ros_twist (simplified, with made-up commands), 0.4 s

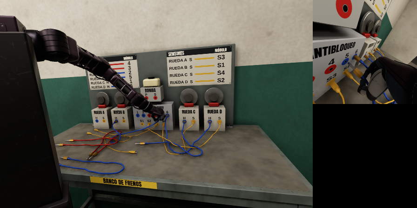R 218 -638 87, 24 -22 -94, -44 -89 10, 1, tips 15 28 91, 16 46 92, 5 38 52, -8 36 47, -18 35 43. Base. Camera -688 -199 423, 88 -41 -22, -44 -90 -7

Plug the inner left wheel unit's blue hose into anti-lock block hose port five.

twist: {linear: {x: 0.004, y: -0.002, z: -0.001}, angular: {x: -0.02, y: 0.02, z: 0.07}}
gripper: {position: 0.000}
thumb: {thumb_x: 0.000, thumb_y: 0.000, thumb_z: 0.000}
index: {index_x: 0.000, index_y: 0.000, index_z: 0.000}
middle: {middle_x: 0.000, middle_y: 0.000, middle_z: 0.000}
ring: {ring_x: 0.000, ring_y: 0.000, ring_z: 0.000}
little: {little_x: 0.000, little_y: 0.000, little_z: 0.000}
cmd_vel: {linear: {x: 0.000, y: 0.000}, angular: {z: 0.000}}
